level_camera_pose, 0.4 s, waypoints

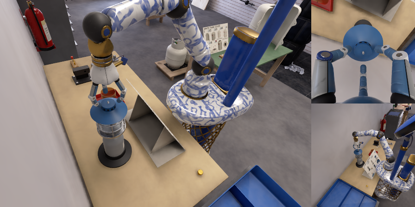R -130 439 445, 0 100 0, 40 0 -91, 64, tips 0 -40 147, 34 20 146, -35 21 146. Base. Camera 839, 7 71 70, 99 -10 0
R467610361500600500540500409064t500500500i500500500m500500500 B500500500

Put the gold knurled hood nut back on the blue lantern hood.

R467609361500600500540500409063t500501500i499500500m501499500
